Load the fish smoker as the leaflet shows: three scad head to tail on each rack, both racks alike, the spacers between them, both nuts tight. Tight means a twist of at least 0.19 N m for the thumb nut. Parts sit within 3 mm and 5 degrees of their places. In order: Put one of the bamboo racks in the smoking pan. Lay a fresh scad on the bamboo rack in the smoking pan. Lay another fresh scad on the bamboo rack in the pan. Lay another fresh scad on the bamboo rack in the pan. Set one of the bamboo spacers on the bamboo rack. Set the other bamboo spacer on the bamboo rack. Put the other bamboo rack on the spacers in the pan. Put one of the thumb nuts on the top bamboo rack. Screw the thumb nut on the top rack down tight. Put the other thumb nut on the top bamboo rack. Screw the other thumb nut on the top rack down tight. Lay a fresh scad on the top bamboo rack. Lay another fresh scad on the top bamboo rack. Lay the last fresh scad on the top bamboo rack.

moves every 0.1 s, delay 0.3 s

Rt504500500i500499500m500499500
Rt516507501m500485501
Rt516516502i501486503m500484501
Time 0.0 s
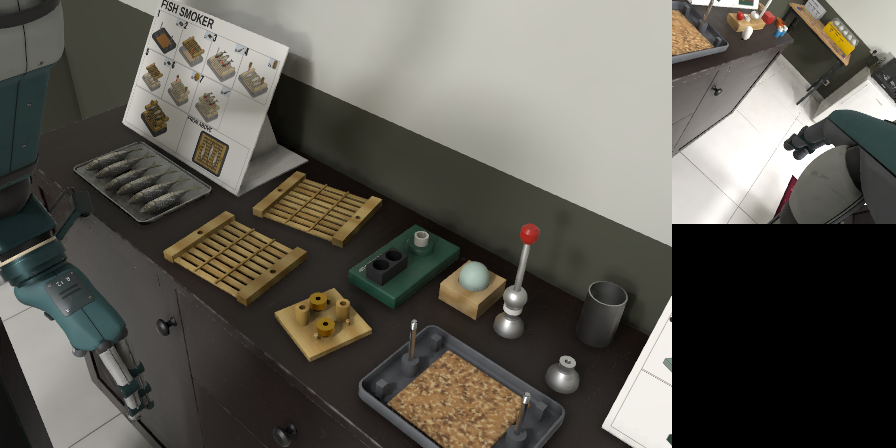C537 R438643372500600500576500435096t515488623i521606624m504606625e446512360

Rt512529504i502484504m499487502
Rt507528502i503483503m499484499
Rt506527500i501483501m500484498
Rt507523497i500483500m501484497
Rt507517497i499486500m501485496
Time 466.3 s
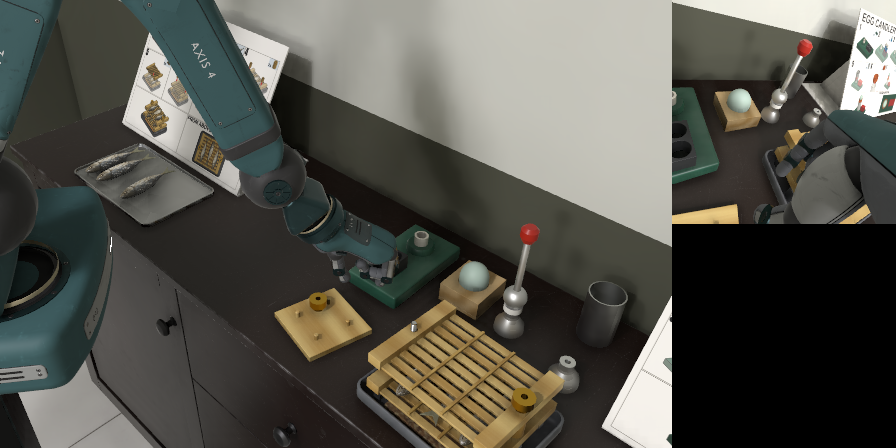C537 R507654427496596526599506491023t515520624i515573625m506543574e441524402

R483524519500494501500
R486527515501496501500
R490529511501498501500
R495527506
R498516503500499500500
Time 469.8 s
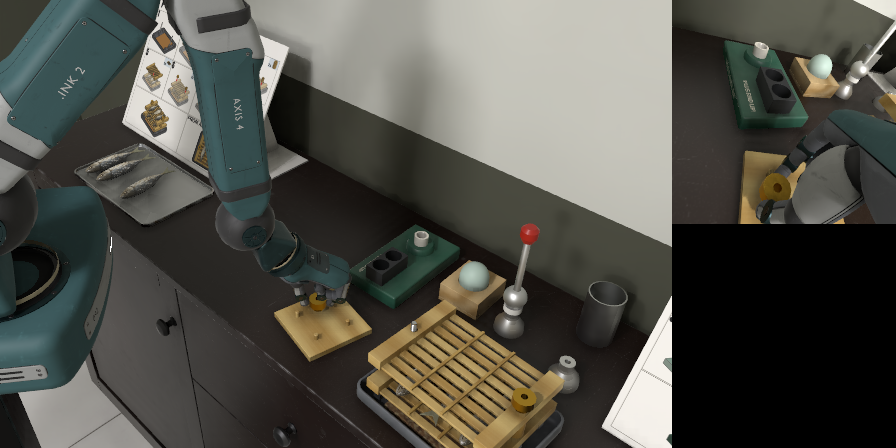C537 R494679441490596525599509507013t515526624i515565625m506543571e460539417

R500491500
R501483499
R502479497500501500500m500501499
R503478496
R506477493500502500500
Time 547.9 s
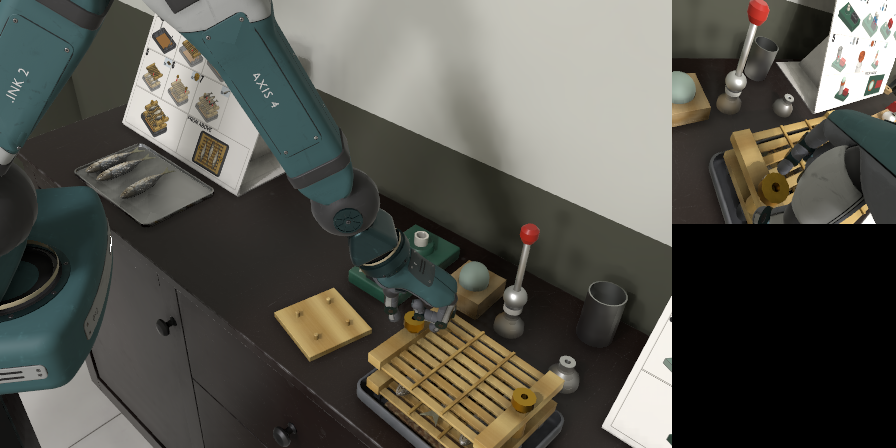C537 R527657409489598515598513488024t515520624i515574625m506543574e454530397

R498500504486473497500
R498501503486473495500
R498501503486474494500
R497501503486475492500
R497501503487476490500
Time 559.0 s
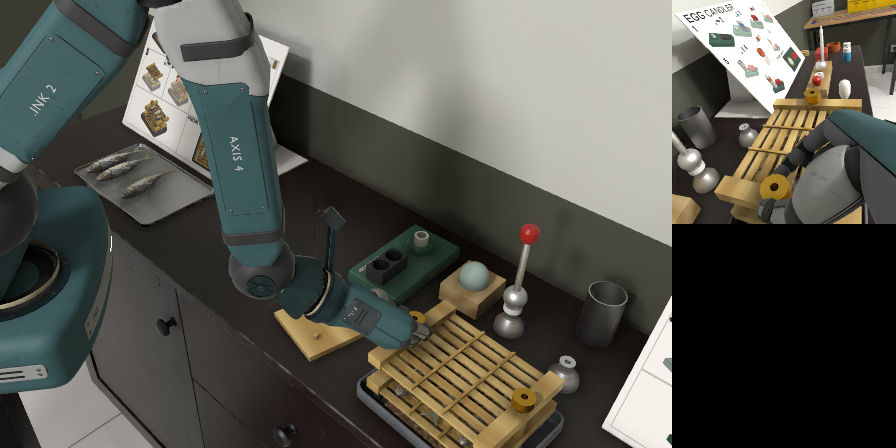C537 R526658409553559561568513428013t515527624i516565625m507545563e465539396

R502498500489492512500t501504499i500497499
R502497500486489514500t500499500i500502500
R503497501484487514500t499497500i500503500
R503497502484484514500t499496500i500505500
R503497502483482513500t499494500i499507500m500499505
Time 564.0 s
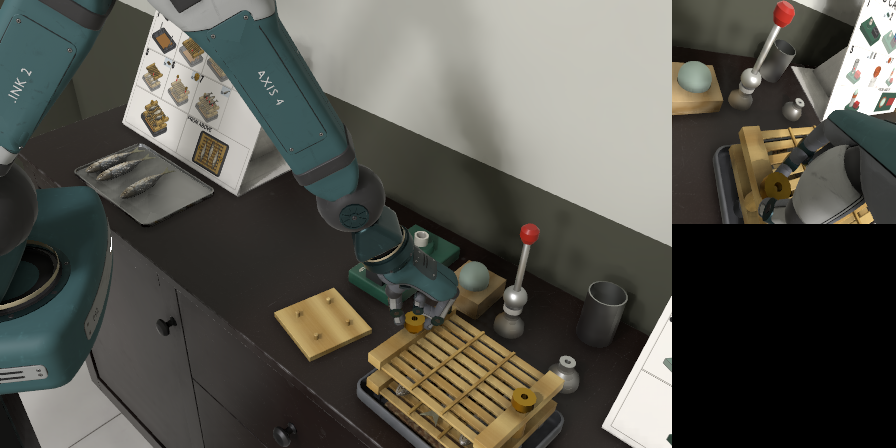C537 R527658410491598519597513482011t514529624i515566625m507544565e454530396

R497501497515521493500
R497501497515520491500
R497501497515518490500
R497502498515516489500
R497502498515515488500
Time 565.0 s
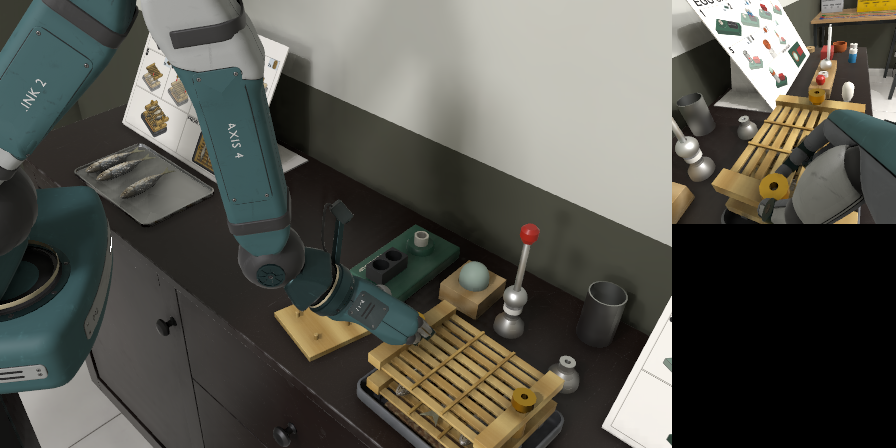C537 R526658409547566559570513430012t515528624i515565625m507545563e462536395

hold
R502499500494496506500t502512497i501491498
R503498500489492512500t501504499i501497499
R503497501486489514500t500499500i500502500
R504497501485487514500t500497500i500503500
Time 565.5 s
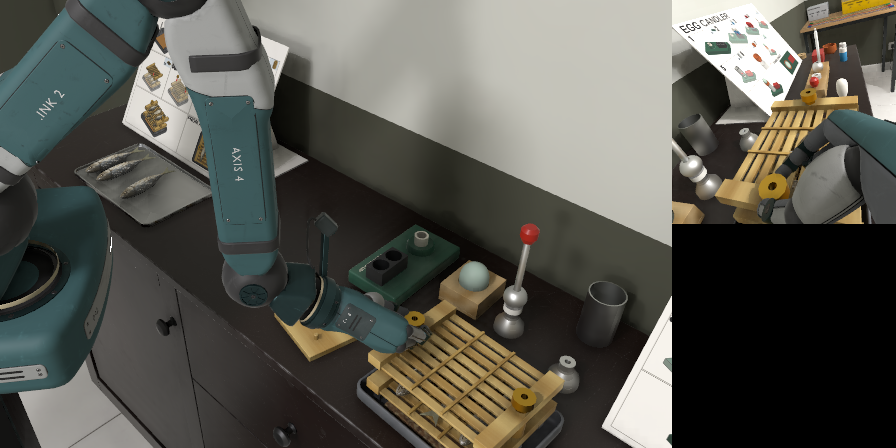C537 R526658409551562560569513429012t515527624i515564624m507545563e464537396

R504497502484484514500t499496500i499505500
R503497502483482513500t500495500i500506501m500499505
R503497502483480511500t500496500m500500506
R503498503483478510500m500500506
R503499503484476508500i500502500m499500506
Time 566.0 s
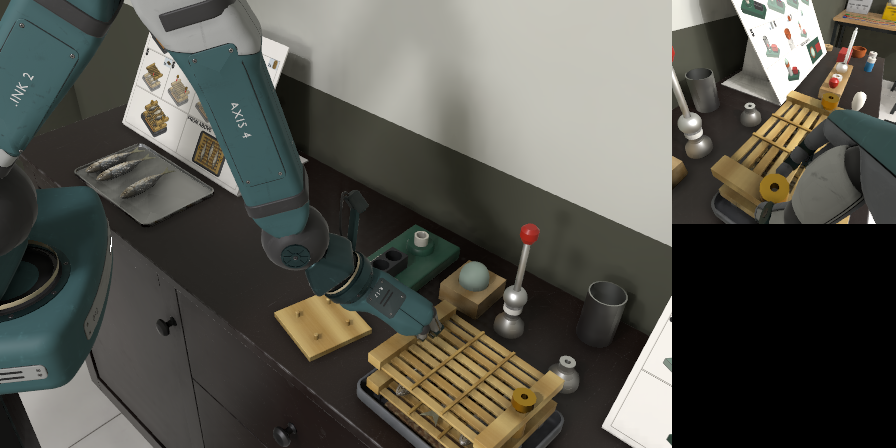C537 R526658409518587547582513445019t515523624i515570625m507544564e455530395

R502499503484475506500i500501500m499499505
R501499503484474504500
R501499504485473503500m500500502
R501500504485473501500
R500500504485472500500
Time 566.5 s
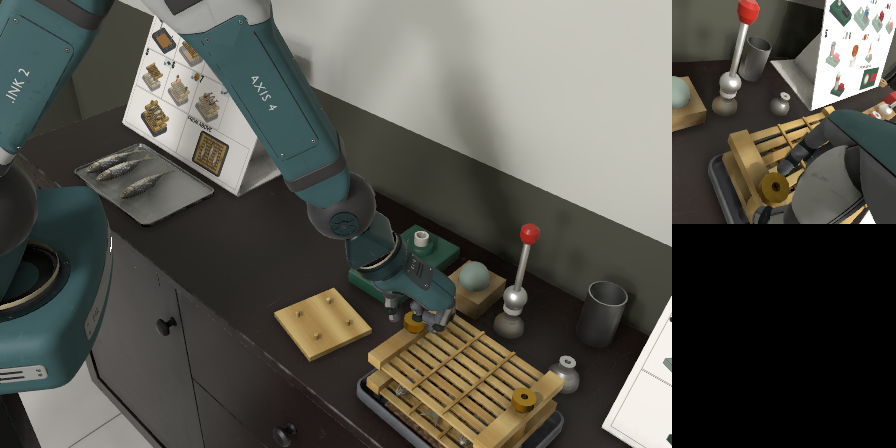C537 R527658409490598518598513483023t515520624i515573625m506543573e454530396

R499500504485472498500
R498500504486473496500
R498500504486473495500
R498500504486474494500
R497501503486475492500
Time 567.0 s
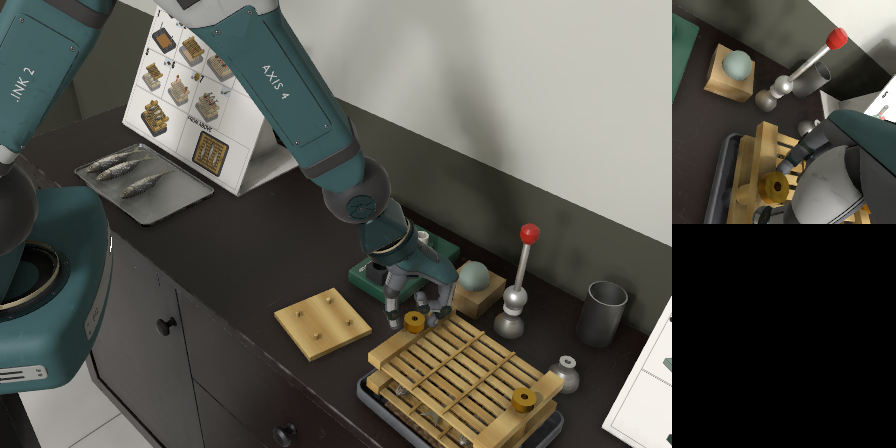C537 R526658410492598484594513532023t515520624i515573625m506543574e454530398

R497501503487476491500
R496501502487478490500
R496501501487480488500
R497502501488482487500
R497502501489484486500
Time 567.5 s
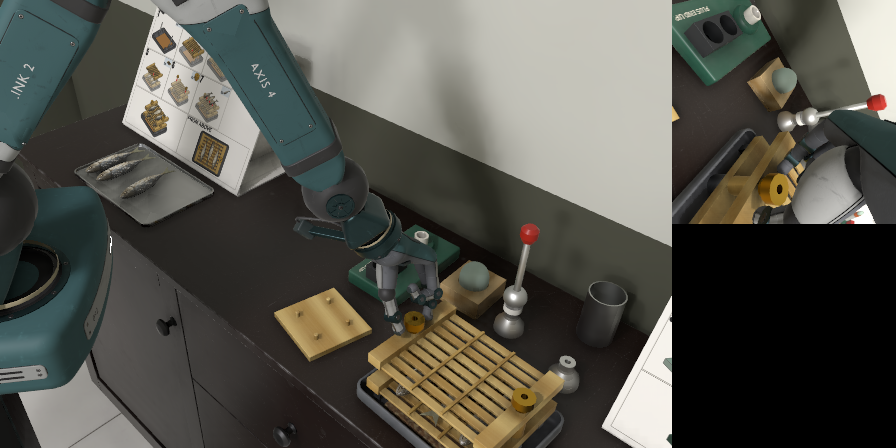C537 R526658410520590461572513568023t515520624i515573625m506543574e453529400

R497502501489486486500
R496502500490488486500
R498501500494493491500
hold
hold
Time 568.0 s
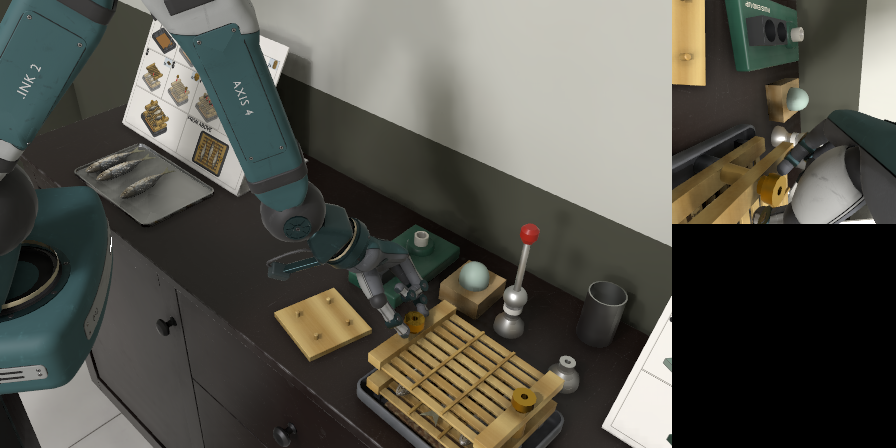C537 R525658410555571455552513584023t515520624i515573625m506543574e455531402

hold
R501500499504505506500t500504500i500495500
R502499499508510512500
R503498499510512514500t500504500i500495500
R504498500510514513500t500504500i500495500
R504498500511516513500i500495500
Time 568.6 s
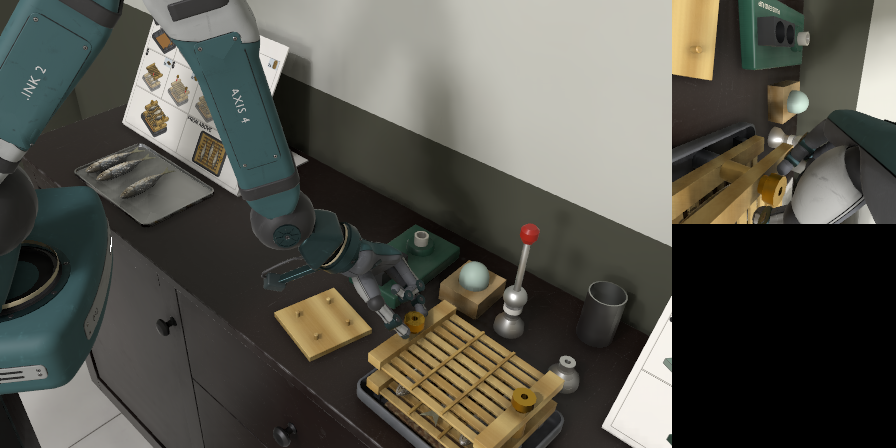C537 R526658410551574455554513583021t515522624i515571626m506543574e454531402

R503498499512518512500t500503500
R503499499512520511500t500503500i500499499
R503499498512521510500t500504499i500493498
R503499498512522509500t501509498i502488497m500500497
R503499498513523507500t502514496i502483495
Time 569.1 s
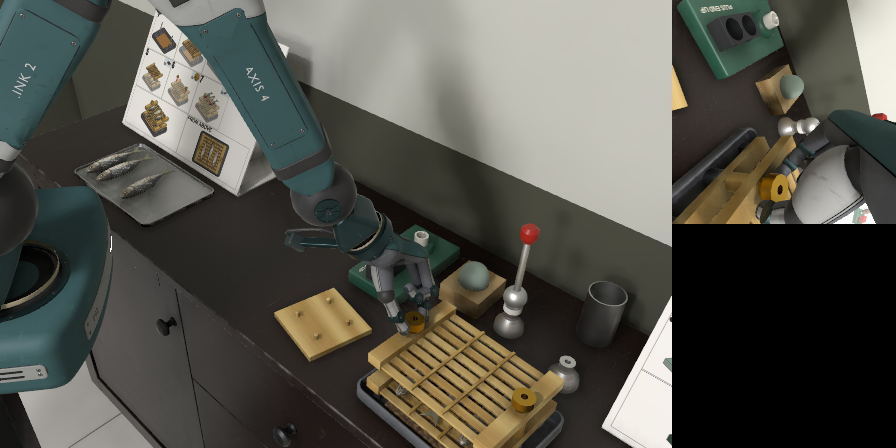C537 R526658410518591463574513566014t515526624i515567626m506543574e453530400

R502499497513524506500m500500497
R501499496513525505500t502515496m500500497
R501499496513526503500m500500497
R500499496513526502500m500500497
R500499496514526501500m500500497
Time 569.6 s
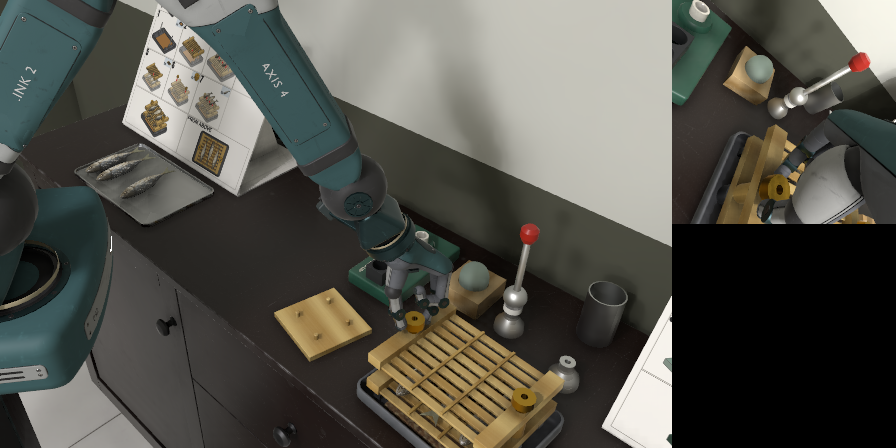C537 R527658410491598485594513531012t515527624i515565625m506544571e454530398

R499499496514526500500
R498500496514525498500m500500497
R498500496514525497500
R497500496515524496500m500500497
R497500496515523494500
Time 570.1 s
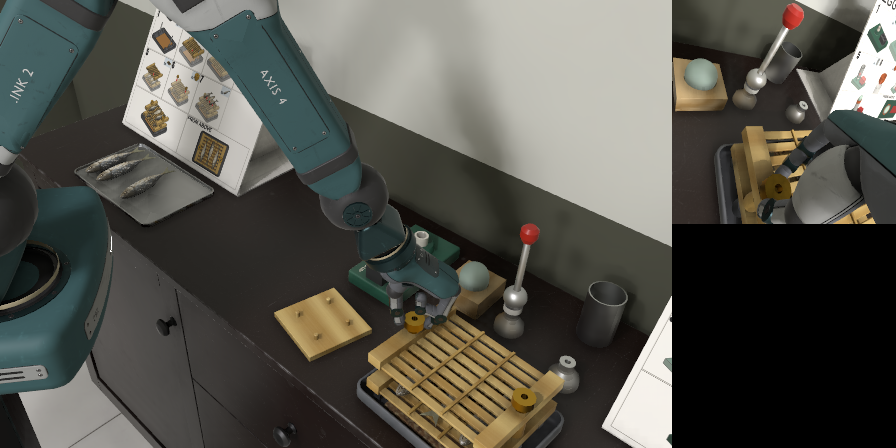C537 R527658410489598516598513486012t515528624i515565625m506544567e454530397

R496500497515521493500
R496501497515520491500m500501499
R496502497515518490500
R496502498515516489500
R496502498514514488500
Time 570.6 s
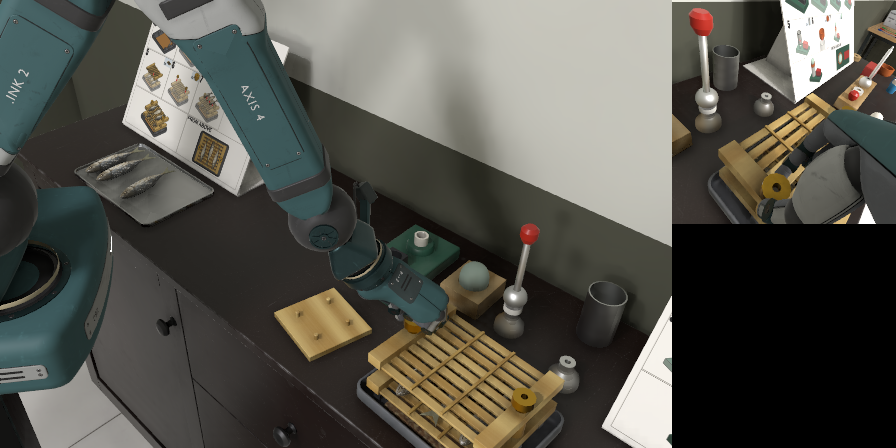C537 R527658409513589544585513449012t515528624i515565625m506544563e454530395

R496502498514512488500
R497503499513511487500
R497503499512508488500
R498501500507505493500
R499500500
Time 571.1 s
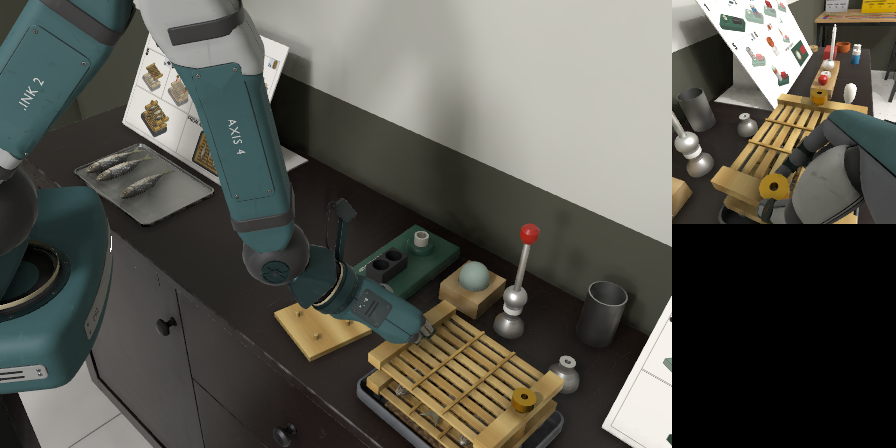C537 R526658409544568558571513431012t515527624i515564625m506545563e462536396

R499500500500500499500
hold
hold
R501499500495496506500t502512497i502489497
R502498501489492512500t501504499i501496499
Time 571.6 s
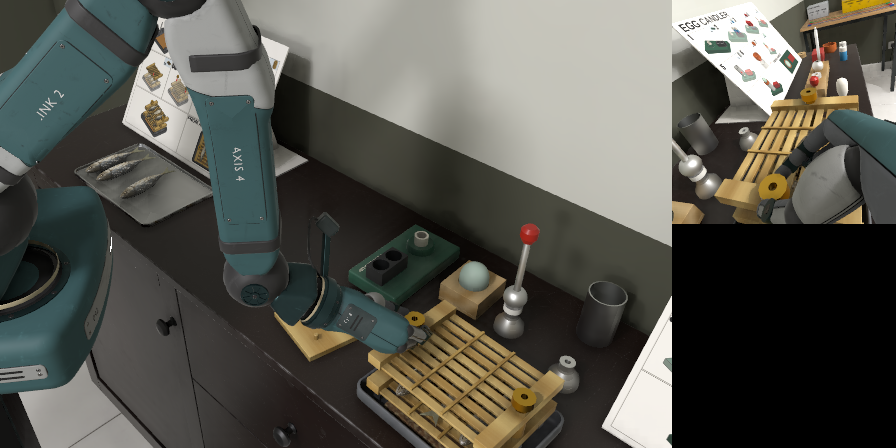C537 R526658409554558561568513428012t515527624i515564625m506545563e465539396

R502497501486489514500t500499500i500501500
R503497501485487514500t499497500i499503500
R503498502484485513500t499495500i500505500
R503498502484483512500t499494500i500507500m500499505
R504498502484480511500t500496500i500506500m500498507
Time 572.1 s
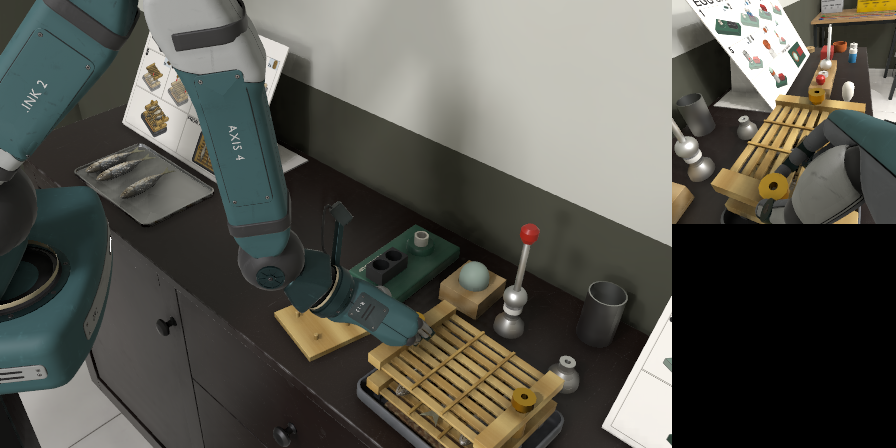C537 R526658409535576555574513434014t516526624i515566625m506545563e457532395

R504497502483478509500m500498508
R503498503484476508500m500500506
R503499503484475506500m500501505
R502499503485474504500
R501499504485474503500
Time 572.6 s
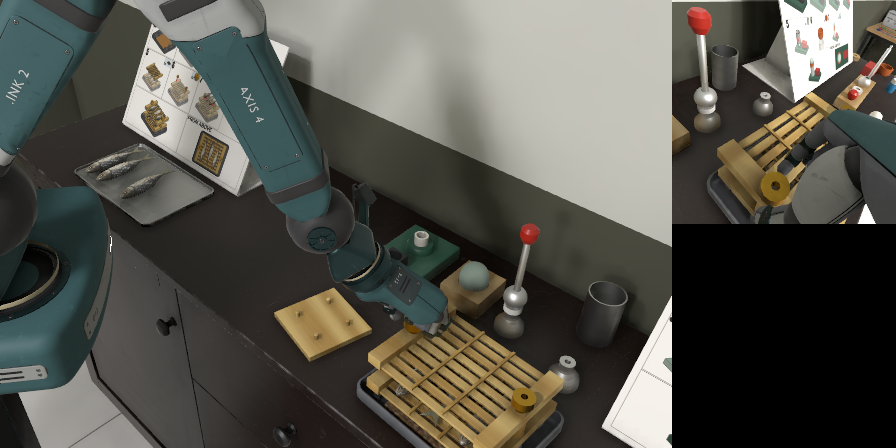C537 R527658409501594534591513462022t515520624i515573625m506542570e454530396

R500499504485473501500
R500500504485472500500
R499500504485472498500
R498500504486472497500
R497500504486473495500
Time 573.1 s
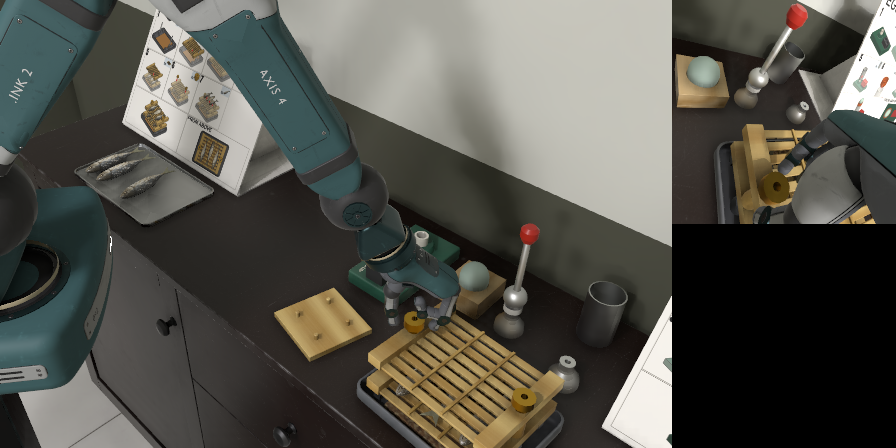C537 R527658409487599501599513507023t515520624i515574625m506544574e454530398

R497501503486474494500
R497501503486475492500
R497501503487476491500
R497501502487478489500
R497501501487479488500
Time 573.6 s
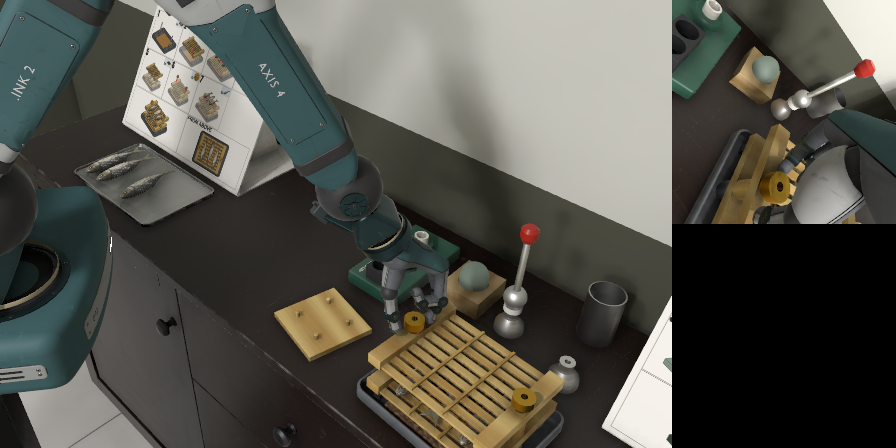C537 R526658410504595470584513552023t515520624i515574625m506544574e453530400

R496502501488482487500
R496502501489484486500
R497502501489486486500
R497503500490488487500
R498502499494493491500
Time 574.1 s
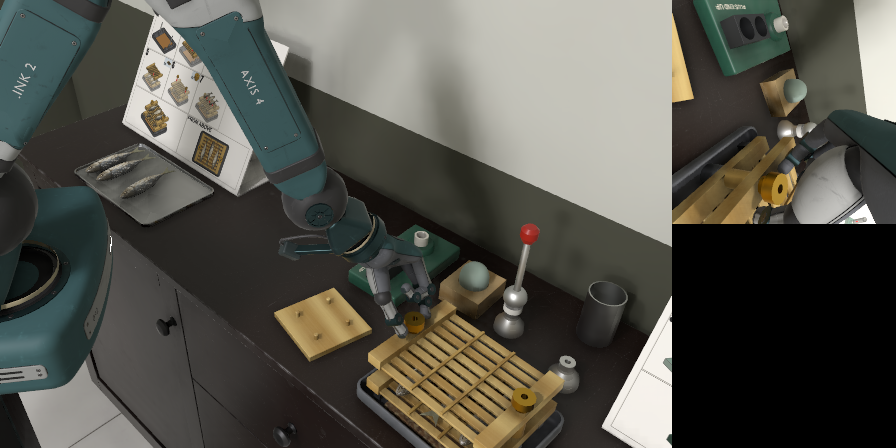C537 R526658410539581457561513578024t515520624i515574625m506544574e453530401

hold
hold
R500500500
R500500500501501501500t500505500i500495500
R501499500503503504500i500491500
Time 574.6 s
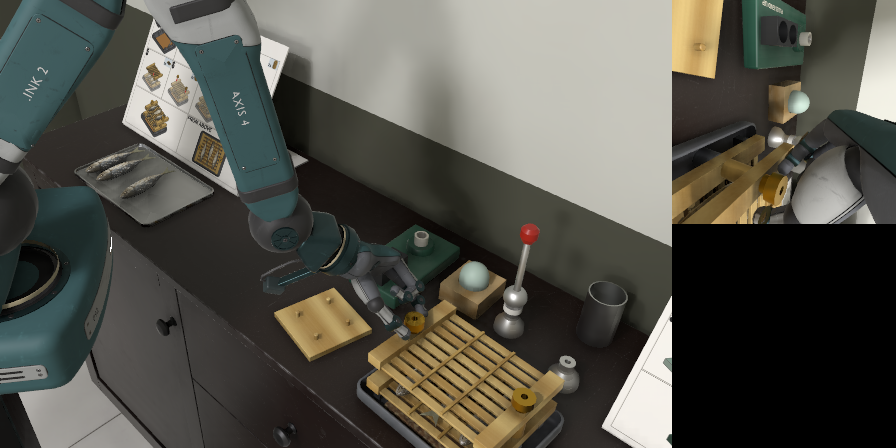C537 R525658410557568455551513585023t515520624i515574625m506544574e456532402

R502498500505505507500i500496500
R502498500506507509500t500504500i500496500
R502498500507509510500t500503500i500501500
R502498500508510510500t500504500
R502498499508511510500t500501500i500498500
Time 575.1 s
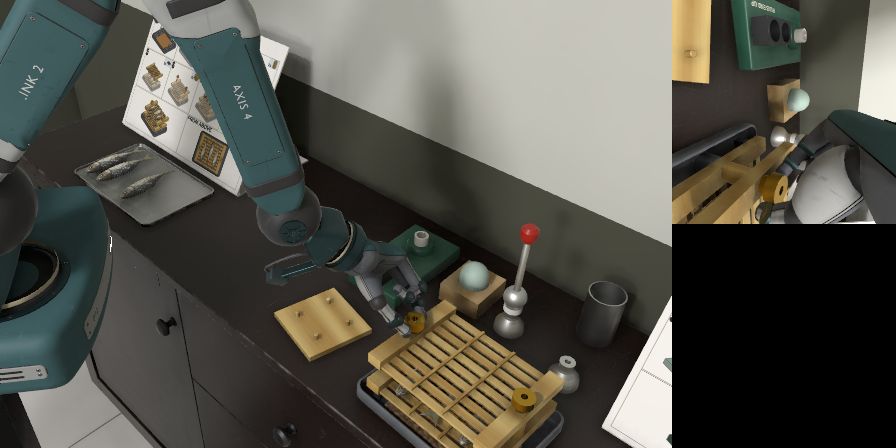C537 R526658410547576456556513582016t515525624i515568625m507544574e454531402

R503498499508512509500t500505499i501492499m500500499
R503499500508513509500t501510497i502487497m500500497
R502499499508513508500t501511497i502487497
R502499499508513507500t502513497i502487497m500500497
R502499499508514506500m500500497
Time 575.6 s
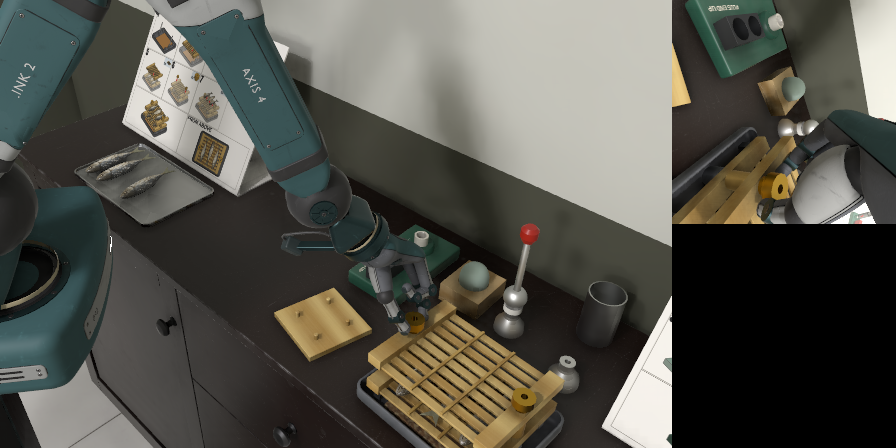C537 R526658410523589461570513570012t515528624i515566625m507544573e453530400

R502499498508514506500m500500497
R501499498507513505500m500500497
R501500498507512504500
R501500498506512503500m500500497
R501500498505510503500
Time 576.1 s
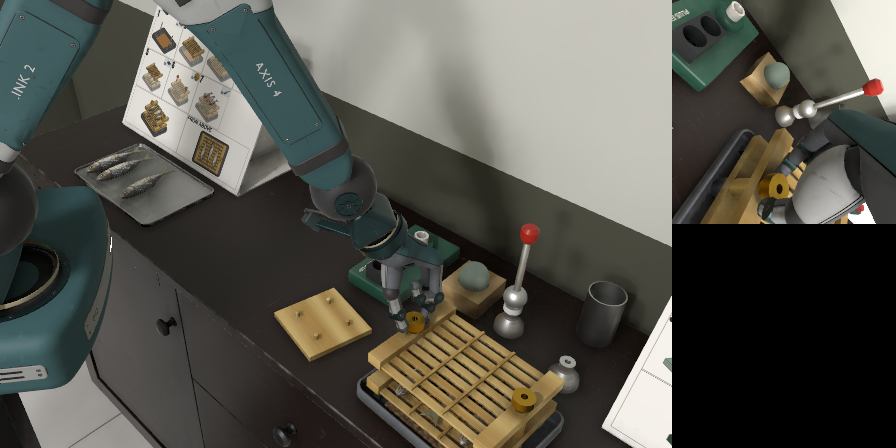C537 R526658410503596471585513551011t515528624i516566626m507544568e453530399

R500500498503506502500
Rt502511497i501488497m500500497
hold
hold
R500500499503505501500t501510497i501489497m500501499
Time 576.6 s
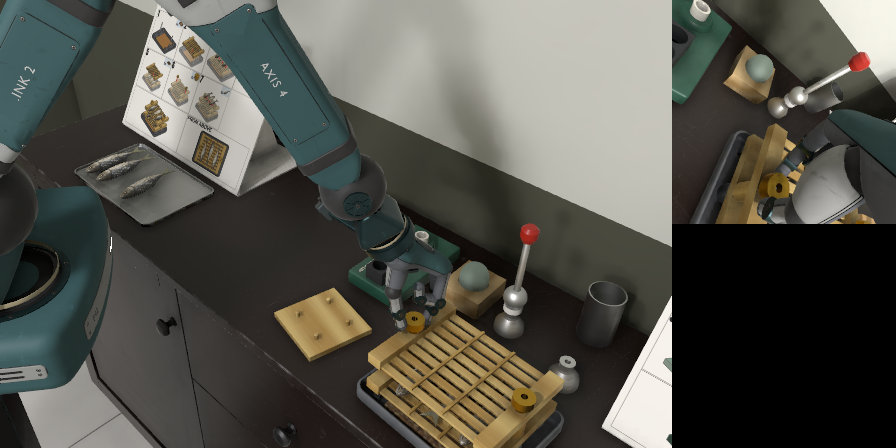C537 R526658410495598479591513539011t515529624i516566626m507544565e454530399

R501500498505510502500
R501500498506513502500
R500500498507514502500t501511497i502488497
R500500497508515502500
R500500497508515502500t501512497
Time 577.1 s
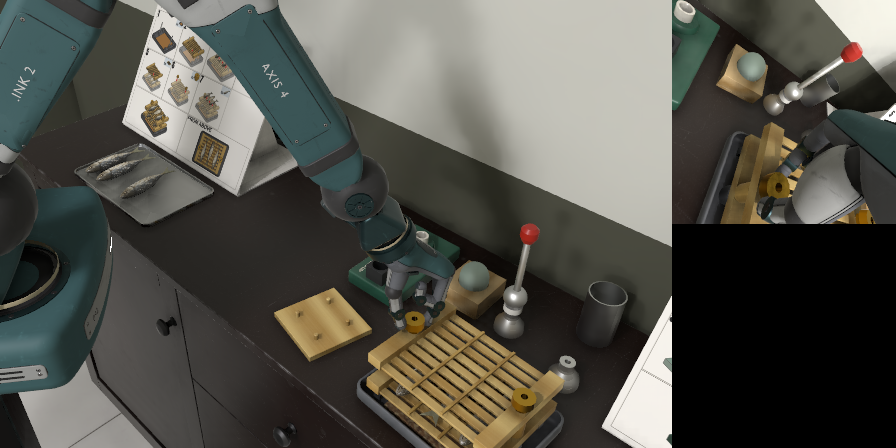C537 R527658410491599486595513529012t516528624i515566625m507545562e454530398

R500500497508516501500i502487496
R500500497508516501500i501487496
R500500497508516500500
R499500497508516500500
R499500498508515499500
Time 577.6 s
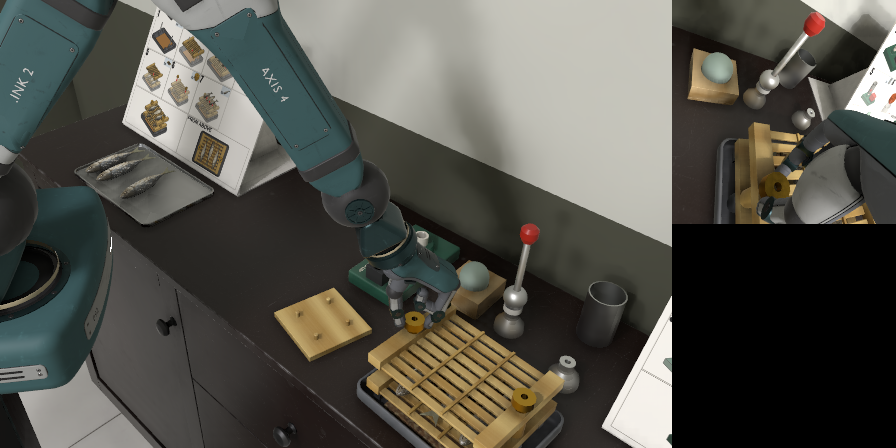C537 R527658410487599505599513502012t516528624i516566625m507545562e454530397

R499500498508514499500
R499500498507513499500
R499500498506511498500
R499500499504506499500
R499500499501502500500
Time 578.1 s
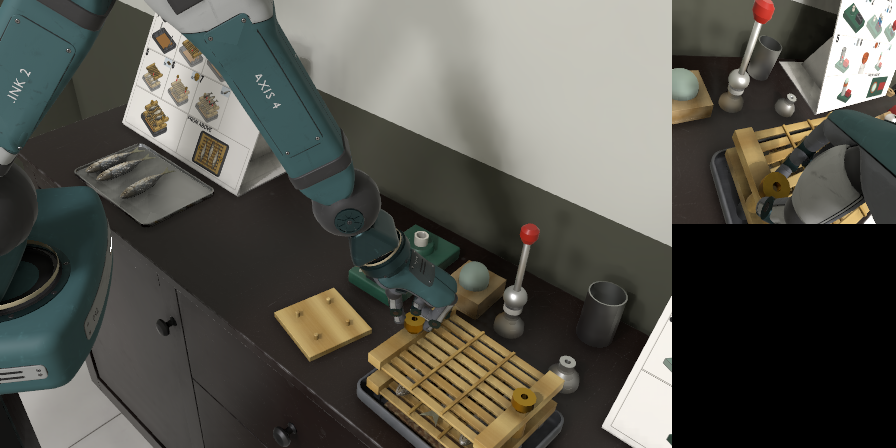C537 R527658409492597523596513476012t516528624i515566625m507545562e454530396

hold
hold
R499500499504506499500
R498500499507512497500t499513497i502488497
R498500498509514496500
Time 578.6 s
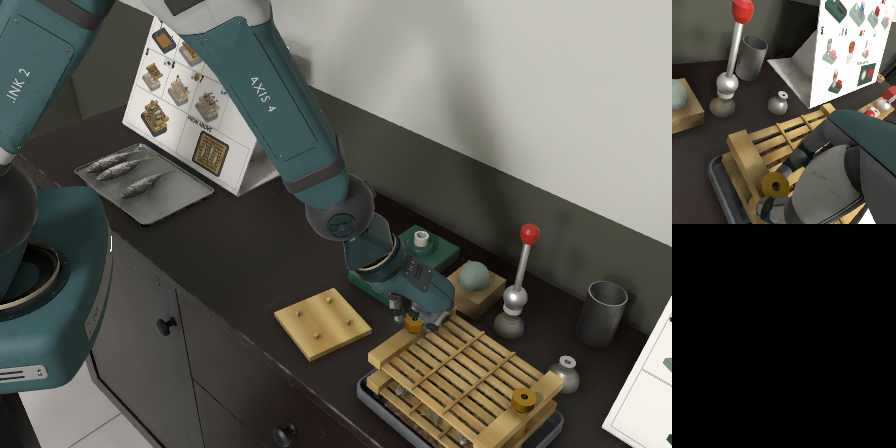C537 R527658409495596527595513471012t516528624i515565625m507545562e454530396

R498500498510515495500
R498501498510514495500
R498501498509512495500
R499500499506507497500t502511497
R499500499
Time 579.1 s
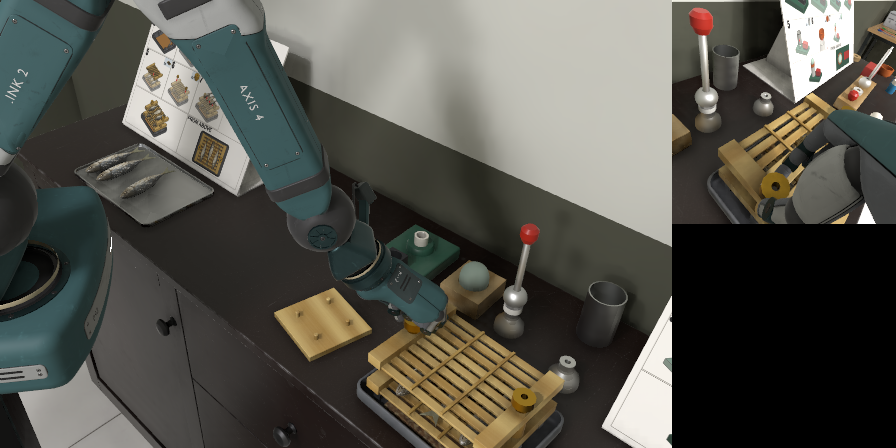C537 R526658409511590542586513451012t514528624i515566625m507545562e454530395

Ri502489497
R500500500500500500500i501490497
hold
R499500500503504498500t501513496i501489497
R498501499506507496500
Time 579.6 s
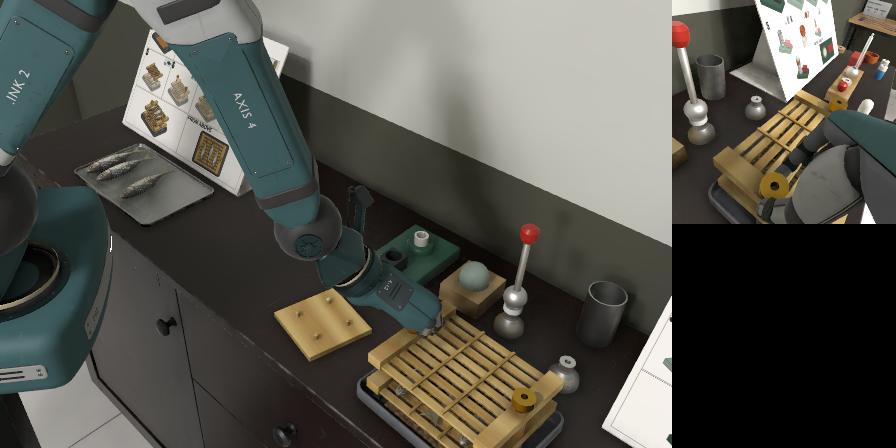C537 R526658409516587546583513446012t515528624i516565625m507545562e454530395

R498501499508509494500i502488497
R498501499509510493500
R498501499510509492500
R498502499510509491500
R498502499510508491500
